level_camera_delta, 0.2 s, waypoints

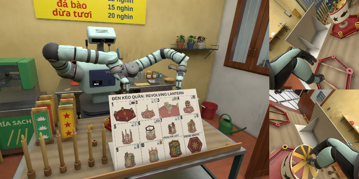R -44 309 816, 2 100 -1, 68 -2 -73, 9, tips 13 29 104, 18 50 105, 4 51 105. L 285 324 957, 0 100 0, 21 0 98, 40, tips 13 -13 104, 18 -66 105, 4 -66 105. Base. Camera 510, 1 33 94, 100 -3 0

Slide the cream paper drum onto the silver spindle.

R501502500499500499491t501507498i499493498m500499500 L500500500500500500501t500500500i500500500m500499500 B500500500
